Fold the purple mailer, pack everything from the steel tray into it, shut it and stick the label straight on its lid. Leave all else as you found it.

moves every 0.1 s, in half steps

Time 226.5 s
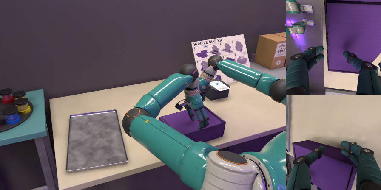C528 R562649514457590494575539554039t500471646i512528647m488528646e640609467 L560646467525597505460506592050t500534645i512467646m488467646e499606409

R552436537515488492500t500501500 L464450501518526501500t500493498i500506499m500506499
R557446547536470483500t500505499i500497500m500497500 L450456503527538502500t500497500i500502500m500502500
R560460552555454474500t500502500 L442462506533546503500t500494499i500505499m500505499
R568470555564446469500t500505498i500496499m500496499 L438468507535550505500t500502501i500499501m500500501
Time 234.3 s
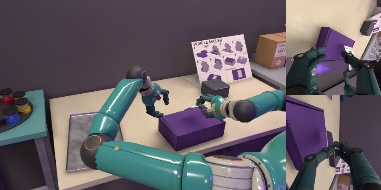C528 R563626470461540583483409537000t500495644i512507647m488507646e644618466 L523630467543580542556440557037t500527645i512474646m488474646e474606376

hold
hold
R489518526 L515504520496516517500
R478536547 L532508540494532531500
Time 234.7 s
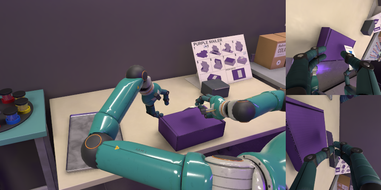C528 R562627472461540583483408536000t500495644i512507647m488507646e644618466 L524630468541582539561443555037t500527645i512474646m488474646e476605380

R484542543 L541508549493538537500
R493538519500500500500 L539508547493538539500
R499534496e506514497 L539508545493536539500
R506530485e501512496 L541510545493536539500
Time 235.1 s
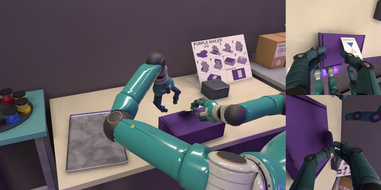C528 R560636477462540583483409537000t500495644i512507647m488507646e646622465 L532633479526593525587467536037t500528645i512474646m488474646e489600399

R508528483 L541510547493538539500
R508528483 L541510547493538539500
R508526483 L541510545495536537500
R506524485 L540514543495534535500
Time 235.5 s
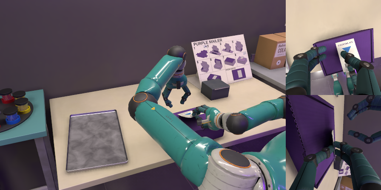C528 R561642473462540583483409536000t500495644i512507647m488507646e647626464 L540635489504599516599495510037t500528645i512474646m488474646e506594414

R503516492 L549536534497522523500
R502506498 L555556521
L546562512
Rt500511495i500486493m500487494 L531554508
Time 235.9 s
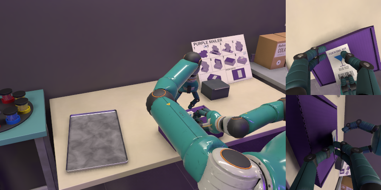C528 R562644472462540583483409537000t500495644i512507647m488507646e647627463 L550645494495599514600505500037t500528645i512474646m488474646e518597420

L517542504
L506528501
L502516502
hold
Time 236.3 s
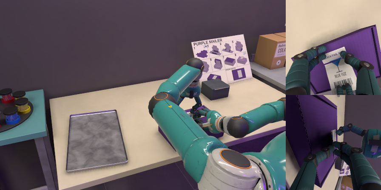C528 R562644472462540583483409536000t500494645i512506646m488507646e647627463 L553650494495599515600505500036t500526645i512474646m488473646e520599421

R500500500498500500500
Lt500498500i500503500m500503500
Lt500494499i500505499m500505499
Rt500509496i500490495m500491496 Lt500493499i500506499m500506499
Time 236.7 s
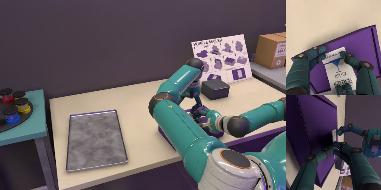C528 R562644472462541583483409537000t500494645i512506646m488507646e647627463 L553650494496599515600505500034t500525644i512476646m488473646e520599421

R498498502t500503499i500496499m500497499
R497496505t500499500i500501500m500501500 Lt500498500i500501500m500504500
R497494506t500498500i500502500m500502500 L496512499t500501501i500498500m500502501
R495494507t500500499i500500499m500500499 Lt500502501m500501501
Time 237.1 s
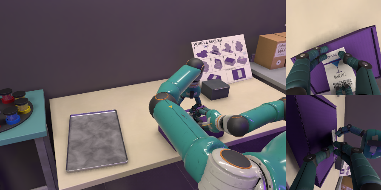C528 R562643473462541583483409537000t500493645i512508647m488508646e647627464 L553650494495599515600505500027t500521644i512479646m488476645e520599421

R497496506t500499500i500501500m500501500 Lt500503501i500497501m500500501
R497496505t500495500i500504500m500504500 Lt500503501m500499501
R499496504t500485501i500512500m500512501 Li500498500
R499496504t500491501i500504500m500504500 Lt500504501
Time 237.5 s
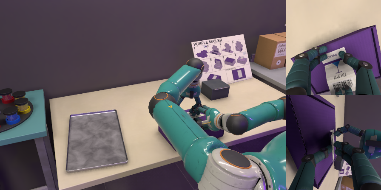C528 R561642474462541583483409537007t500488645i512512647m488512646e647626464 L553650494495599515600505500029t500522644i512476646m488477645e520599421

R499496504t500485500i500509500m500510500 Li500499500m500498501
R498496500i500504500m500503500
R506498487500498500500t500488499i500507500m500506500e500494502 L500510498
R514500470500496500500m500504500 Li500499500
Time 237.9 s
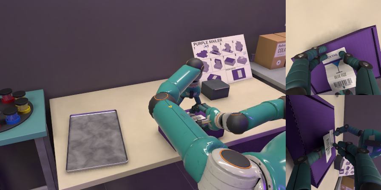C528 R562641473461541583483409537029t500473645i512520647m488519646e647626464 L553650494495599515600505500030t500523644i512475646m488477645e520599421

R522500457500494500500t500497500
R525502448500492500500t500502501i500499500m500500501
R528512444500490500500i500499500m500499500e508512497
R528524444500488500500t500507500i500496500m500496500e509516495
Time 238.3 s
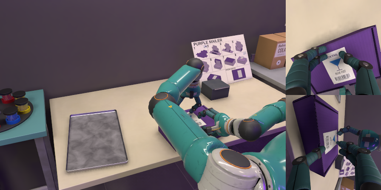C528 R567642462456541580481409536033t500471646i512521647m488522647e648628463 L553650494495599515600505500030t500523644i512475646m488477645e520599421

R519542463t500502499i500498499m500497499e513526490
R508558485500498500500t500506498i500494498m500494498e512532488
R501566496t500504500i500497500m500497500e512530488 L500508498
R498562502t500503501i500498501
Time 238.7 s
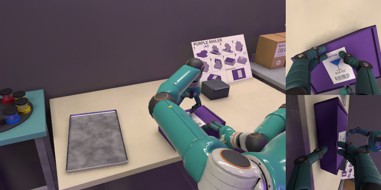C528 R569653456454540579479409535022t500477644i512517646m488517646e651634461 L553650494495599515600505500030t500523644i512475646m488477645e520599421

R495544511t500502501m500499501
R492528517t500504500
R494512513t500502500
Rt500505498i500495498m500495498
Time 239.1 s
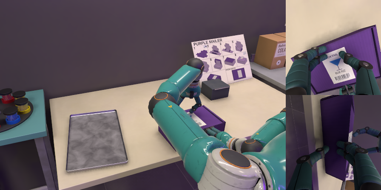C528 R568660459454540579479409535019t500480645i512517647m488516647e653636460 L553650494495599515600505500030t500523644i512475646m488477645e520599421

Rt500502500i500499500m500501500
Rt500503499i500497499m500497499
Rt500507498i500495498m500495498 L499508496
Rt500500501i500502501m500502501 L506508483
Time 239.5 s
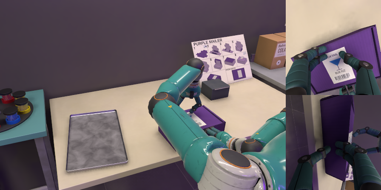C528 R568660459454541579479409535009t500486643i512512645m488512645e653636460 L553650494495599515600505500031t500523644i512475646m488477646e519599421

Ri500503501m500503501 L513510466
L516510457
L518510457
L518510457498500500500
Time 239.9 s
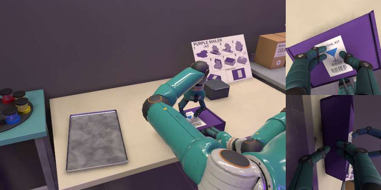C528 R568660459453541579479409535015t500483645i512516646m488515646e653636460 L557650486495599515600505500032t500524644i512475646m488475646e515600419

L518510457
L518510457
L518510457498500500500
L518510457
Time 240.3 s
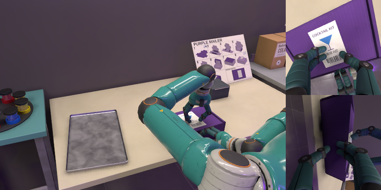C528 R568660459453541579479409535015t500483645i512516646m488516646e653636460 L561651477495599515600505500032t500524644i512475646m488475646e511601417

L517510459
L508508473
hold
hold
hold
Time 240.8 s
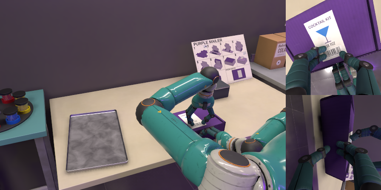C528 R568660459454541579479409535015t500483645i512516646m488516646e653636460 L563651473495599515600505500032t500524644i512475646m488475646e509602416

R505490491493500495500t500497500i500503500m500503500 L495480493500498500500t500503501m500499500
R508478483485500492500t500495500i500505500m500505500 L482452488499494496500t500505501i500498500m500497500
R508466487482500490500e489476510 L453438478503482481500t500506501i500495501m500495501
R507460495480502487500t500496500i500504500m500504500 L423444466505468465500i500495500
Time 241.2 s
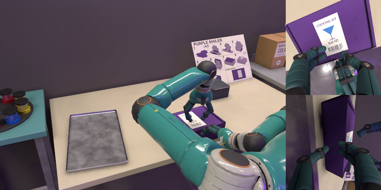C528 R570656457456549575475413543023t500479645i512519646m488519646e652634461 L558643470500599516600499506039t500529645i512473646m488473646e504599413

R507450505478502485500t500497500i500504500m500504500 L401452457508458454500t500505500i500494500m500495500
R506442511476502485500t500496500i500504500m500504500e492458517 L397456454507454453500m500496500
R506438517476502485500t500496500i500504500m500504500e493434523 L396458452507452451500t500504500i500496500m500496500
R507440519476504485500t500496500i500504500m500504500e496412527 L396460452507452451500t500504500i500497500m500496500
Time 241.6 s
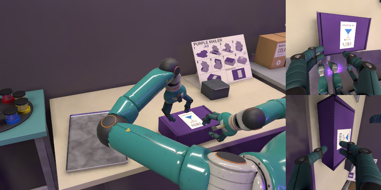C528 R571644458463566565467425557032t500475645i512524646m488524646e650624465 L537632461527593526586465537049t500533645i512467646m488468647e480601388

R506440517476504485500t500496500i500504500m500504500e501402524 L394460452507452451500i500497500m500496500
R506444515476502487500e506408517 L405462457508456454500e453500365
R503464510485502492500e505442509 L442476474506474473500
L481494491501492490500t500501500
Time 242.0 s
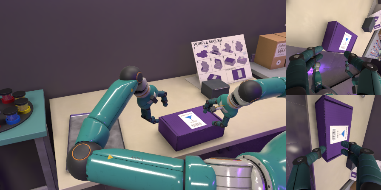C528 R572633461470578555462438569039t500471646i512528647m488527646e651606469 L519624452543580542557440556055t500536645i512465646m488464647e470601362

R502500502498500498500
hold
L500500500500500502500
L500500500
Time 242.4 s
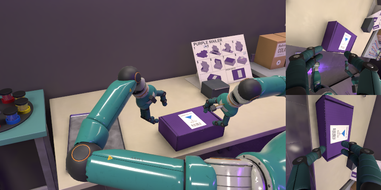C528 R573633461471579554462439569039t500471646i512528647m488528646e651606469 L518624453543580542556440557056t500537645i512465646m488464647e470601362

R500502500
hold
hold
hold
L498502500
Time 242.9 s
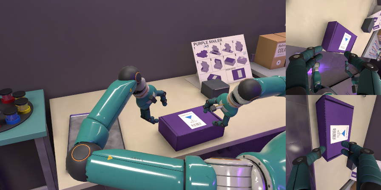C528 R573633461471579554462439569039t500471646i512528647m488528646e651606469 L518624453543580542557440557056t500537645i512465646m488464647e470601362

hold
hold
hold
hold
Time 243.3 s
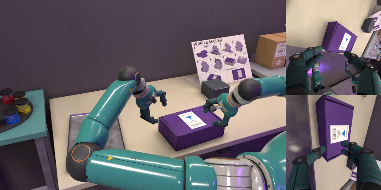C528 R573633461471579554462439569039t500471646i512528647m488528646e651606469 L518625453543580542557440557056t500537645i512465646m488464647e470601362

hold
hold
hold
hold
